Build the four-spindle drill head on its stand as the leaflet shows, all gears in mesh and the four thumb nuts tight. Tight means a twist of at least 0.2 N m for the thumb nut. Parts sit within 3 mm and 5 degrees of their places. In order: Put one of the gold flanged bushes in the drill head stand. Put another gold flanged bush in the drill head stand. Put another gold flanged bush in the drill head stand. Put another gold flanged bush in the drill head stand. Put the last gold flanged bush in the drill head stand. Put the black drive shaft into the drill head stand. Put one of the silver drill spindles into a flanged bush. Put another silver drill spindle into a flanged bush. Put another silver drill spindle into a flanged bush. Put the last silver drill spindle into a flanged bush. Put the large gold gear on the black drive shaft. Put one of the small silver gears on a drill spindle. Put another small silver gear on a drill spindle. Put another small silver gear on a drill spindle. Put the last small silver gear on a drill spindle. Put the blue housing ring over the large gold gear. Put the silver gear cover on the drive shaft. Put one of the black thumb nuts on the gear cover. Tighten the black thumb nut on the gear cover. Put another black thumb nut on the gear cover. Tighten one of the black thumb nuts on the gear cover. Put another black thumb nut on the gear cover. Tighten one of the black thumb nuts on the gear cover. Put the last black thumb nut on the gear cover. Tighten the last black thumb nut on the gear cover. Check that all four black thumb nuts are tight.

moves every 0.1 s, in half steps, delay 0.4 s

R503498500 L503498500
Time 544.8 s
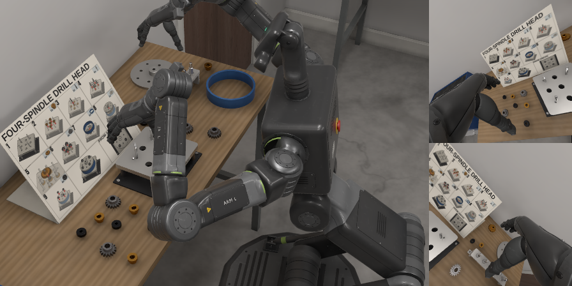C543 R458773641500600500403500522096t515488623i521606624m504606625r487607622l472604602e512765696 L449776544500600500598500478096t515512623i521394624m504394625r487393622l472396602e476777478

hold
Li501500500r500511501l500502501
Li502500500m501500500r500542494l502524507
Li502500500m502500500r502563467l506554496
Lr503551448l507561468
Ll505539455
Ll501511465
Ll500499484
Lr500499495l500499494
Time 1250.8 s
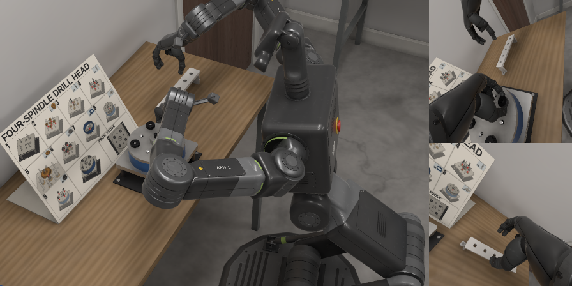C543 R462804655500600499411500546059t515510624i524584625m506584625r490540566l478539560e530767708 L469816595500600500533500406011t509472625i522437626m507455569r490458562l478460556e472761493

Lt496502500i504497500
Lt501504500i500495500
Lt508507500i492492500
Lt515508500i486492500
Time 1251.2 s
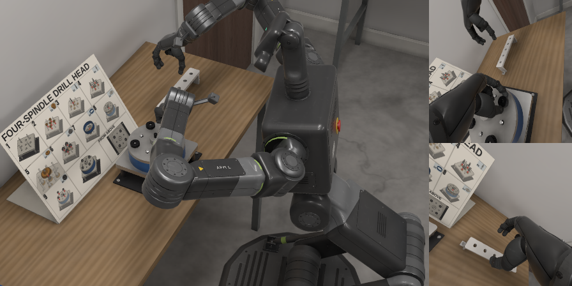C543 R462804655500600499411500546059t515510624i524584625m506584625r490540566l478539560e530767708 L469816595499600500533500406004t501467625i529442626m507455569r490458562l478460556e472761493

Lt516506500i485494500
Lt511501499i491500499
Lt505494499i497507499
Lt501488498i501512498
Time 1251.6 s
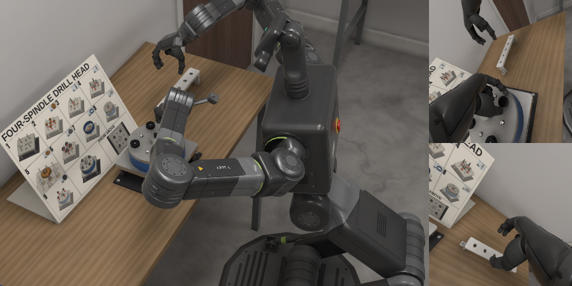C543 R462804655500600499411500546059t515510624i524584625m506584625r490540566l478539560e530767708 L469816595499600500533500406010t501471625i529436626m507455569r490458562l478460556e472761493

Lt498488498i502512498
hold
Lt497489497i502511497
Lt496488497i503511497
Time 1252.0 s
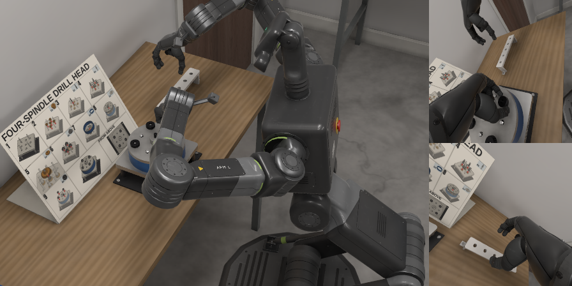C543 R462804655500600499411500546059t515510624i524584625m506584625r490540566l478539560e530767708 L469816595499600500533500406016t517475625i515433625m507455569r490458562l478460556e472761493

Lt495487497i504511497
Lt495486498i505512497
Lt495485498i504513497
Lt497485498i503513497
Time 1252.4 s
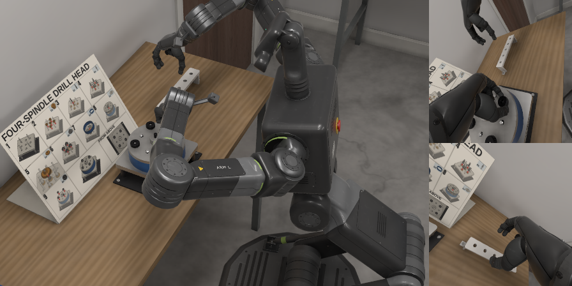C543 R462804655499600499411500546059t515510624i524584625m506584625r490540566l478539560e530767708 L469816595499600500533500406013t515473625i517436625m507455569r490458562l478460556e472761493

Lt499485498i501513497
Lt496495500i504503500
Lt496498500i504500500
Lt495500500i504498500
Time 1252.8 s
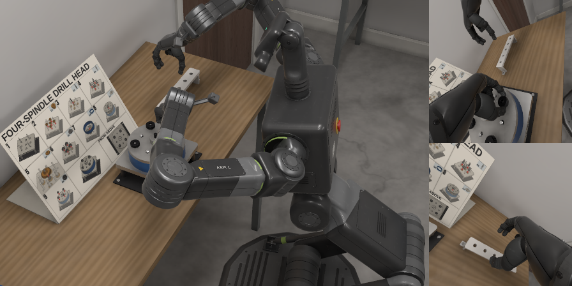C543 R462804655499600499411500546059t515510624i524584625m506584625r490540566l478539560e530767708 L469816595500600500533500406009t506470625i525439626m507455569r490458562l478460556e472761493

L502500499t498502499i502496499
Lt505506500i496493500
Lt512509500i488491500
Lt516508500i484493500
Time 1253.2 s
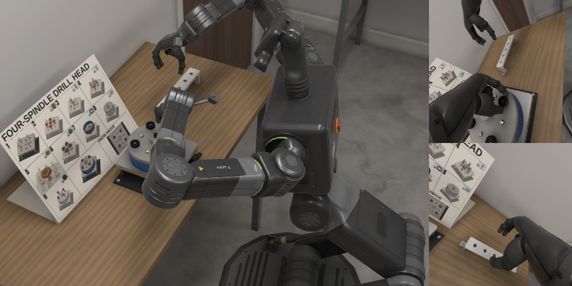C543 R462804655500600499411500546059t515510624i524584625m506584625r490540566l478539560e530767708 L469816595499600500533500406005t500468625i530441626m507455569r490458562l478460556e472761493

Lt513503499i488498500
Lt508496499i495505499
Lt503490498i500511498
Lt501487498i502513498
